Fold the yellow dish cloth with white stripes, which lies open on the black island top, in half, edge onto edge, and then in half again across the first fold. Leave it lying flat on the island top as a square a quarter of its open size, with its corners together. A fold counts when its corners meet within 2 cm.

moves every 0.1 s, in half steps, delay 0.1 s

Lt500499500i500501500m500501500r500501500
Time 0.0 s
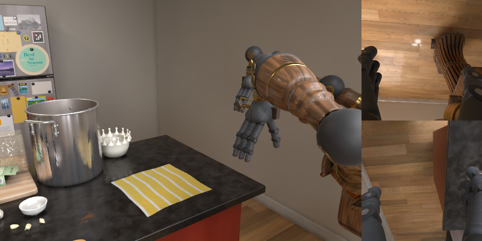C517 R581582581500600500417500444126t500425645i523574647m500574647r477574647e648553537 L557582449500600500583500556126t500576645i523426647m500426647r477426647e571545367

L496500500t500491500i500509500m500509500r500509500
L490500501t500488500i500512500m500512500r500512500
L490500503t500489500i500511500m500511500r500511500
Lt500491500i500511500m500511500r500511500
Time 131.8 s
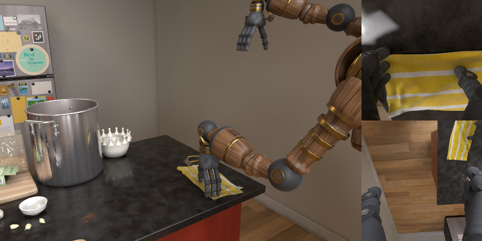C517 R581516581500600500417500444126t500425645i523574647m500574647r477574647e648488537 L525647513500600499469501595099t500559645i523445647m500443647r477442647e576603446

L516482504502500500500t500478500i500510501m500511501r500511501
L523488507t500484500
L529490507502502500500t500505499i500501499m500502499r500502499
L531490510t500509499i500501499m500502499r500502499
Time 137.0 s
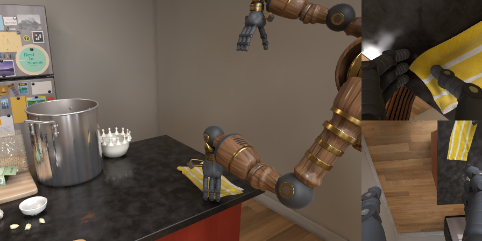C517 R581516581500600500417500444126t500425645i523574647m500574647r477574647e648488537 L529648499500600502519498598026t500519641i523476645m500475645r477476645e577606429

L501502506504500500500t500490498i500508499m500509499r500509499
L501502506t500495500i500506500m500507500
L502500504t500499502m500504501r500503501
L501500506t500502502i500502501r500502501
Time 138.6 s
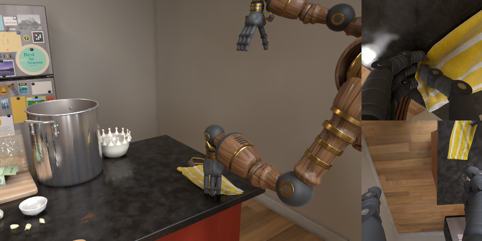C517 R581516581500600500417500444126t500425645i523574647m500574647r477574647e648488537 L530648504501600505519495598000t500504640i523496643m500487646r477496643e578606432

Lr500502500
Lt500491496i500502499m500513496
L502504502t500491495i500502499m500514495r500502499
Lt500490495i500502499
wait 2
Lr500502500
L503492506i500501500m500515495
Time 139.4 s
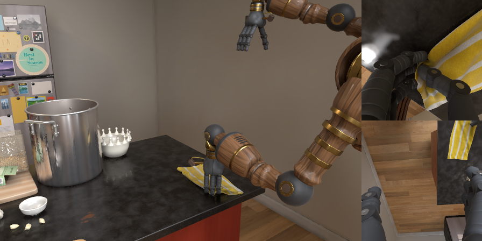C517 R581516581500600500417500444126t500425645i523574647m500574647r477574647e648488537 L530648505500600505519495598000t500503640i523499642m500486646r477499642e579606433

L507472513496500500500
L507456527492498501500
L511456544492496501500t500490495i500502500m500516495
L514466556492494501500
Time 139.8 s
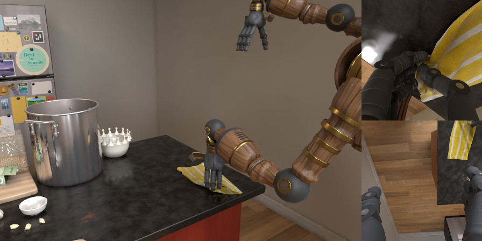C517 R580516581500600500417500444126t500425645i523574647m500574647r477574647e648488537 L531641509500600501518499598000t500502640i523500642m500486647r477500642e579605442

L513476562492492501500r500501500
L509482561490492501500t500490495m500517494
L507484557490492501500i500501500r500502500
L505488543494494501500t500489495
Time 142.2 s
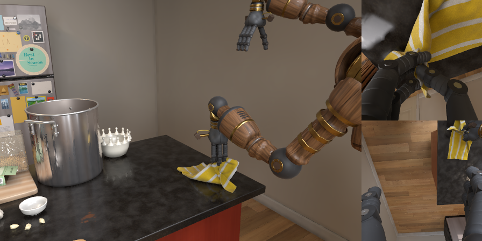C517 R581516581500600500417500444126t500425645i523574647m500574647r477574647e648488537 L537627530503600505492495600000t500500641i523504642m500485649r477504642e582600461

hold
L500500500502500500500
hold
hold
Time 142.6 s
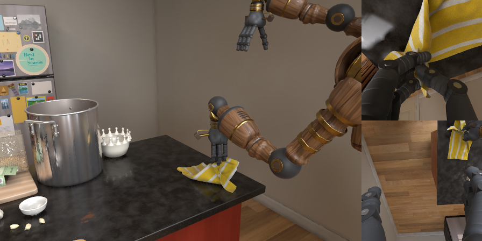C517 R581516581500600500417500444126t500425645i523574647m500574647r477574647e648488537 L537627530503600506492495600000t500500641i523504642m500485649r477504642e582600461

hold
hold
L501488508504490498500
L502476518508480499500
L501470524510476497500
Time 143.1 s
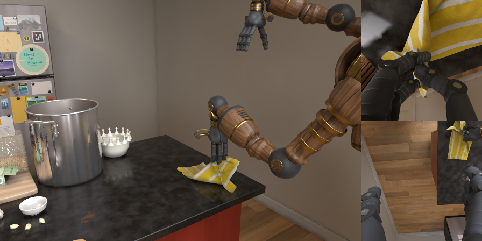C517 R581516581500600500417500444126t500425645i523574647m500574647r477574647e648488537 L537624532503600509485492599000t500500641i523504642m500485649r477504642e581600462

L503472527510474497500
L503474527510474497500t500489493
L501476524510478497500
L501484512506488497500
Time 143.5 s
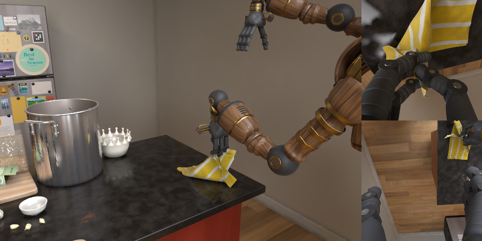C517 R581516581500600500417500444126t500425645i523574647m500574647r477574647e648488537 L538619538503598517467485593000t500500641i523504642m500485649r477504642e580598464

hold
L500500498
hold
L500500500
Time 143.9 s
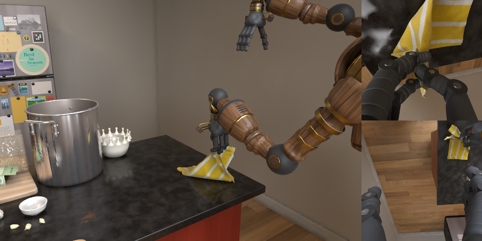C517 R581516581500600500417500444126t500425645i523574647m500574647r477574647e648488537 L538618538504598518465484592000t500500641i523504642m500485649r477504642e580598464

hold
hold
hold
hold
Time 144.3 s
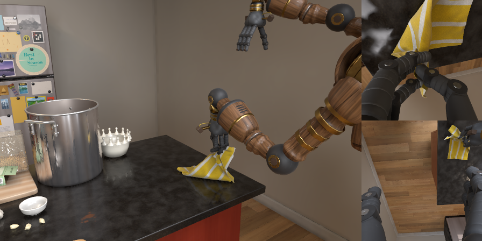C517 R581516581500600500417500444126t500425645i523574647m500574647r477574647e648488537 L538618538504598518465484592000t500500641i523504642m500485649r477504642e580598464

hold
hold
hold
hold
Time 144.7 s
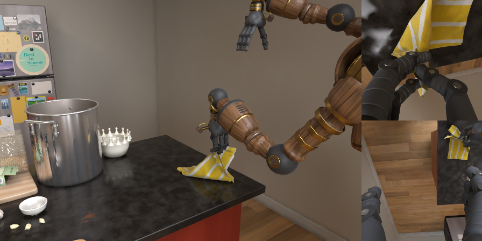C517 R581516581500600500417500444126t500425645i523574647m500574647r477574647e648488537 L538618538504598518465484592000t500500641i523504642m500485649r477504642e580598464

L483498504494498501500
L467498508488498503500
L456500513484498502500
L452504513482498502500
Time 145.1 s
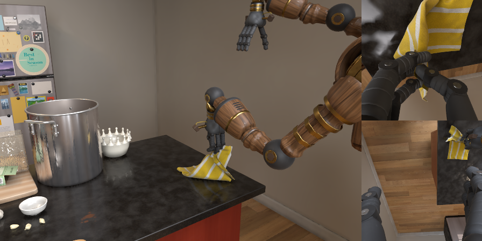C517 R581516581500600500417500444126t500425645i523574647m500574647r477574647e648488537 L531618540503599510464492593000t500500641i523504642m500485649r477504642e577593469

L450506512480498500500
L452510511476498497500
L457512509476498497500t500489494
L465512508480498498500
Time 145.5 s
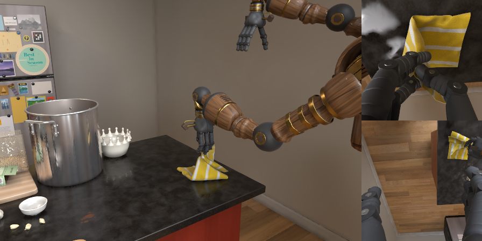C517 R580516581500600500417500444126t500425645i523574647m500574647r477574647e648488537 L521621542505600493463509592000t500500641i523504642m500485649r477504642e570580480

L481506504488498499500
hold
L500498500
hold
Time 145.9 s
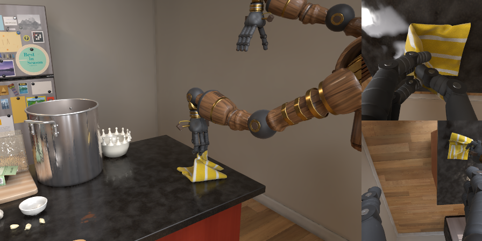C517 R580516581500600500417500444126t500425645i523574647m500574647r477574647e648488537 L518622542506599487462514592000t500499641i523504642m500485649r477504642e568574483

hold
hold
hold
hold
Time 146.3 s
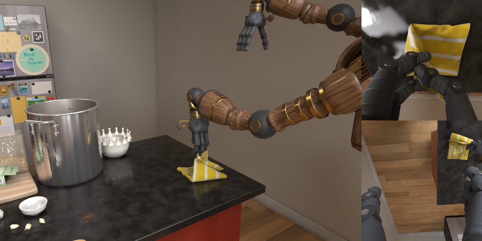C517 R581516581500600500417500444126t500425645i523574647m500574647r477574647e648488537 L518622542506599488462514592000t500499641i523504642m500485649r477504642e568574483

hold
hold
hold
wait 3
L485506506504502502500
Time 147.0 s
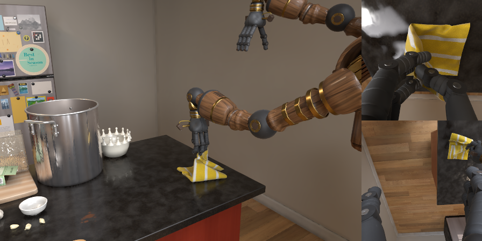C517 R581516581500600500417500444126t500425645i523574647m500574647r477574647e648488537 L518622542506599488462514592000t500499641i523504642m500485649r477504642e568575483

L470514515508502503500
L461520520510502503500m500521492
L459526523512502503500
L461530524513502508500i500501500
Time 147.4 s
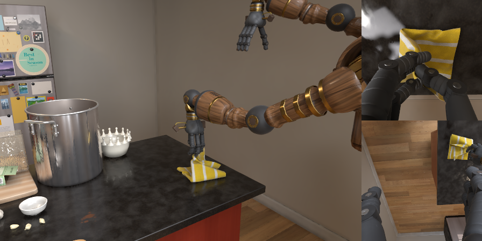C517 R581516581500600500417500444126t500425645i523574647m500574647r477574647e648488537 L512625546504600493463508593000t500499641i523504642m500485649r477504642e564567485

L465532522515502512500
L471532521514504514500r500501500
L478528518513502514500
L487516511
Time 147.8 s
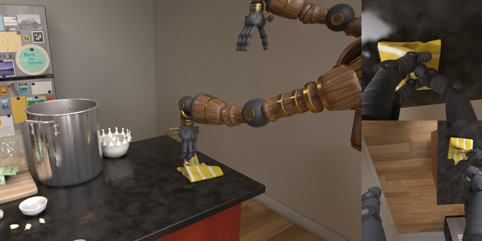C517 R581516581500600500417500444126t500425645i523574647m500574647r477574647e648488537 L504633551496600503465496594000t500499641i523505642m500485649r477504642e563565485

Lt500489493
hold
hold
hold
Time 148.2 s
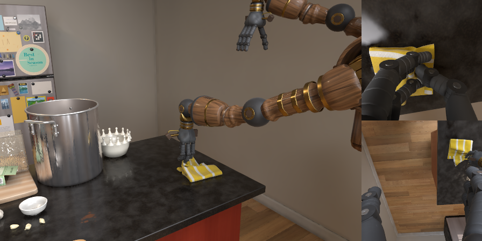C517 R580516581500600500417500444126t500425645i523574647m500574647r477574647e648488537 L503634552494600505465493594000t500499641i523505642m500485649r477505642e563565486

hold
hold
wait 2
L507490495498510498500
L514478487496520496500
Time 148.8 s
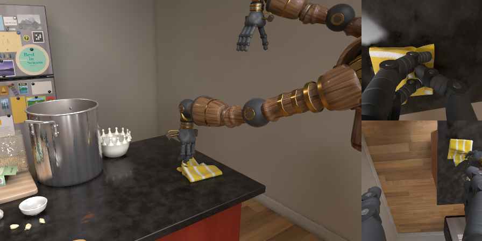C517 R581516581500600500417500444126t500425645i523574647m500574647r477574647e648488537 L503634552494600505466494594000t500499641i523505642m500485649r477505642e564566485

L518472482495524495500
L522470480495524495500
L525472479495526493500
L525476477495528493500
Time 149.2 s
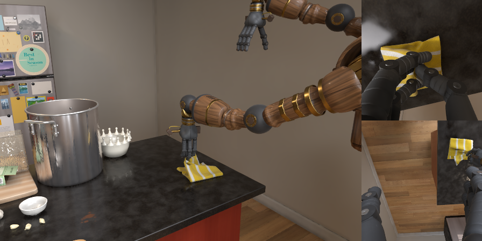C517 R581516581500600500417500444126t500425645i523574647m500574647r477574647e648488537 L508628548498600502484498599000t500499641i523505642m500485649r477505642e565572482

L525482477496530498500
L529486475498528500500
L527488477500526498500
L522490480500522498500
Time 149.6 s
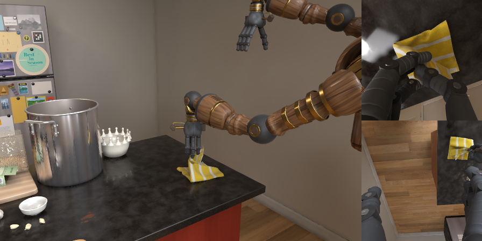C517 R581516581500600500417500444126t500425645i523574647m500574647r477574647e648488537 L513624543499600500506500600000t500499641i523505642m500485649r477505642e568580477

L514494487500512500500
Lt500489494
hold
hold
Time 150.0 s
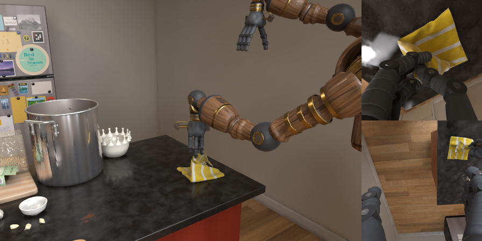C517 R581516581500600500417500444126t500425645i523574647m500574647r477574647e648488537 L516623541500600500513500599000t500499641i523505642m500485649r477505642e569583475

hold
Lm500522492
hold
hold
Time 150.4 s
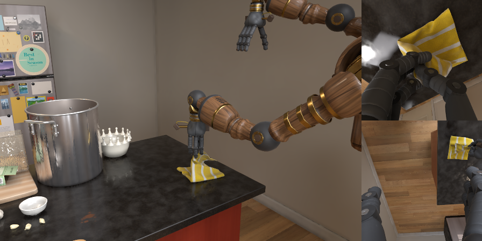C517 R581516581500600500417500444126t500425645i523574647m500574647r477574647e648488537 L516623541500600500513500599000t500499641i523505642m500485650r477505642e569582475

Li500501500r500501500
Lt500488493m500522491
hold
hold
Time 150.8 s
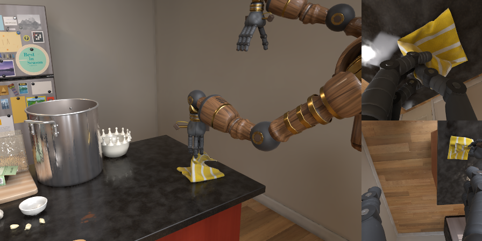C517 R581516581500600500417500444126t500425645i523574647m500574647r477574647e648488537 L516623541500600500513500599000t500499641i523506642m500485650r477505642e569582476

hold
hold
hold
hold
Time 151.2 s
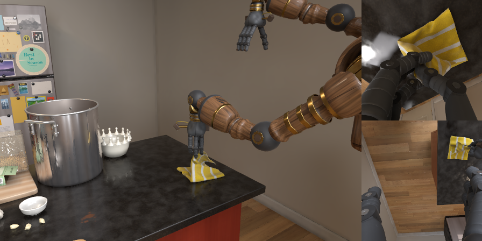C517 R581516581500600500417500444126t500425645i523574647m500574647r477574647e648488537 L516623541500600500513500599000t500499641i523506642m500485650r477506642e569582476

hold
hold
hold
hold
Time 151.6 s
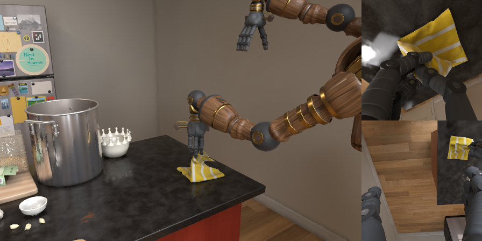C517 R581516581500600500417500444126t500425645i523574647m500574647r477574647e648488537 L516623541500600500513500599000t500499641i523506642m500485650r477506642e569582476

hold
hold
hold
L511490495505494493500
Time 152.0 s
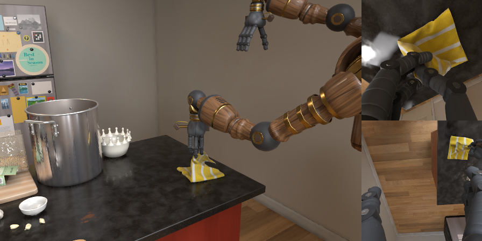C517 R581516581500600500417500444126t500425645i523574647m500574647r477574647e648488537 L516623541500600500513500599000t500499641i523506642m500485650r477506642e569582475

L519484490508488485500
L522480486510486483500
L522478484512484481500
L522480484510484481500
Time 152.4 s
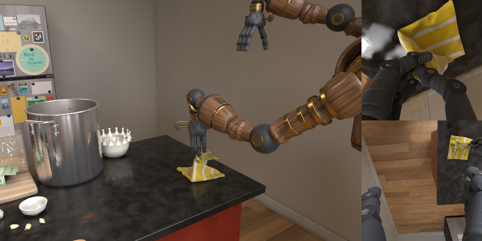C517 R581516581500600500417500444126t500425645i523574647m500574647r477574647e648488537 L520620539510599507504493600000t500499641i523506642m500485650r477506642e567585470

L521484488508486483500
L513490493505492489500
hold
hold
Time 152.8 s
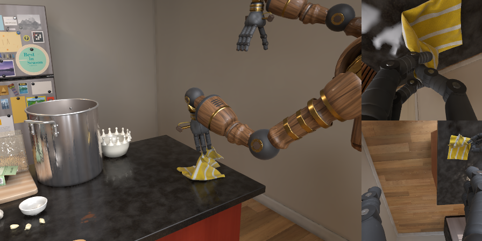C517 R581516581500600500417500444126t500425645i523574647m500574647r477574647e648488537 L523617537519597513495488599000t500499641i523506642m500485650r477506642e565586467

hold
hold
hold
hold
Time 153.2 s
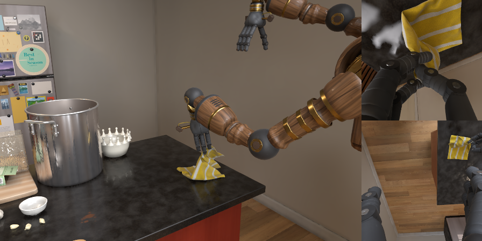C517 R581516581500600500417500444126t500425645i523574647m500574647r477574647e648488537 L523617537519597513495488599000t500499641i523506642m500485650r477506642e565586467

hold
hold
hold
hold
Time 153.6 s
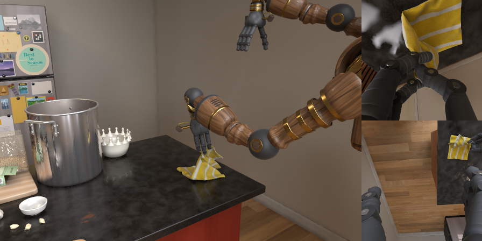C517 R581516581500600500417500444126t500425645i523574647m500574647r477574647e648488537 L523617537519597513495488599000t500499641i523506642m500485650r477506642e565586467

L510500501500488502500
L520500504498476502500
L525500507498472502500
L527500507498470504500
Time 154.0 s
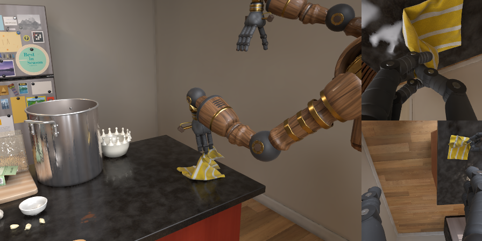C517 R580516581500600500417500444126t500425645i523574647m500574647r477574647e648488537 L526617538517598514483488598000t500499641i523506642m500485650r477506642e568589466

L528500505500470504500
L522500505500474502500
L512500503500484502500
hold
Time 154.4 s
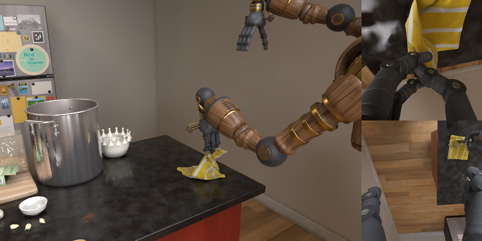C517 R581516581500600500417500444126t500425645i523574647m500574647r477574647e648488537 L531617539511598517464488593000t500499641i523506642m500485650r477506642e573592466

hold
hold
hold
hold
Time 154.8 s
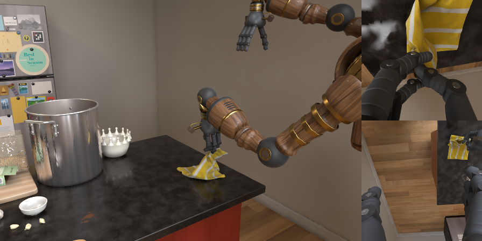C517 R580516581500600500417500444126t500425645i523574647m500574647r477574647e648488537 L531617539510598517463488592000t500499641i523506642m500485650r477506642e573593466

L488496484
L471494468500502502500
L463494455502504504500
L461496451502504504500
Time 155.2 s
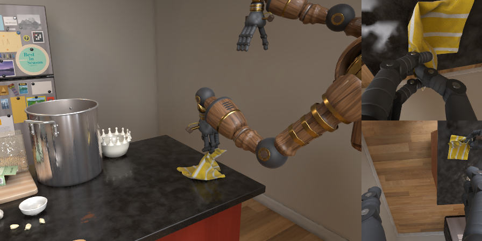C517 R581516581500600500417500444126t500425645i523574647m500574647r477574647e648488537 L527617535509598517464488593000t500499641i523506642m500485650r477506642e569592460

L466500448502504504500
L470504444502504504500
L477510443500506502500
L482516444500506500500
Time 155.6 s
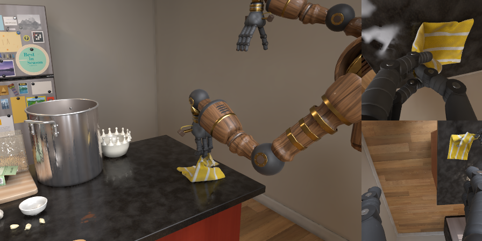C517 R581516581500600500417500444126t500425645i523574647m500574647r477574647e648488537 L519617523507598517468486594000t500499641i523506642m500485650r477506642e563593449

L488518448500506500500
L491514455
L495508473500502500500
hold
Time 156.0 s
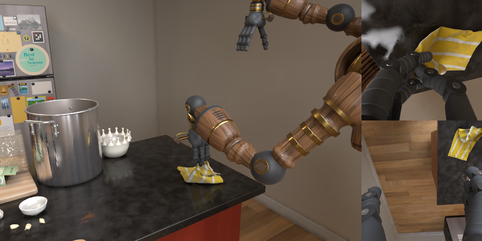C517 R580516581500600500417500444126t500425645i523574647m500574647r477574647e648488537 L517621512507598517471486595000t500499641i523506642m500485650r477506642e561594438

hold
hold
hold
hold
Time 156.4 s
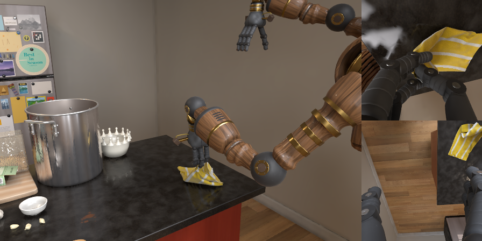C517 R581516581500600500417500444126t500425645i523574647m500574647r477574647e648488537 L517621512507598517472486595000t500499641i523506642m500485650r477506642e561594438

hold
hold
hold
hold
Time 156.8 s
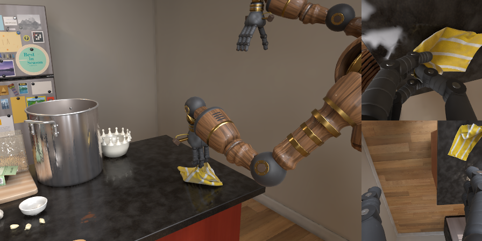C517 R581516581500600500417500444126t500425645i523574647m500574647r477574647e648488537 L517621512508598517471486595000t500499641i523506642m500485650r477506642e561594438

hold
hold
hold
hold
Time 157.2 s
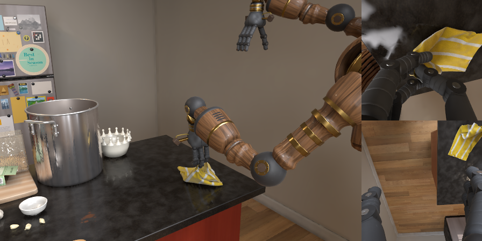C517 R581516581500600500417500444126t500425645i523574647m500574647r477574647e648488537 L517621512508598517471486595000t500499641i523506642m500485650r477506642e561594438

hold
hold
hold
hold
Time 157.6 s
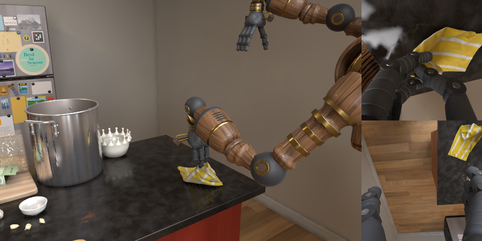C517 R581516581500600500417500444126t500425645i523574647m500574647r477574647e648488537 L517621512508598517471486595000t500499641i523506642m500485650r477506642e561594438

hold
L496506485500512504500
L491512473499524508500
L493514473499524508500
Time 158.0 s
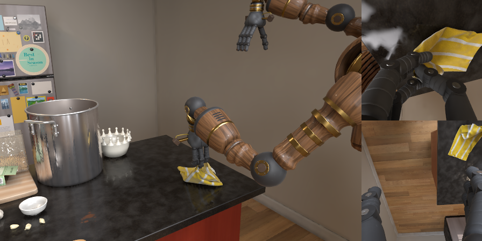C517 R581516581500600500417500444126t500425645i523574647m500574647r477574647e648488537 L516622510507598516478486596000t500499641i523506642m500485650r477506642e561594435

L493512477499520506500
L494512479499518506500
L494512479499518506500
L493518473499524506500
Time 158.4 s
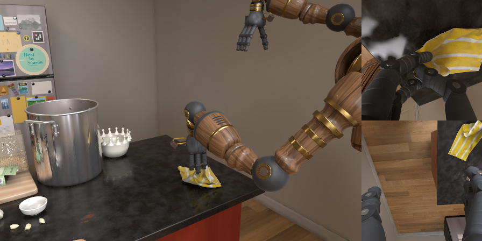C517 R581516581500600500417500444126t500425645i523574647m500574647r477574647e648488537 L514625505504599515494485599000t500499641i523506642m500485650r477506642e561594430

L490526467501530506500
L490530467501532506500
L490530467502530504500
L491530471502526504500
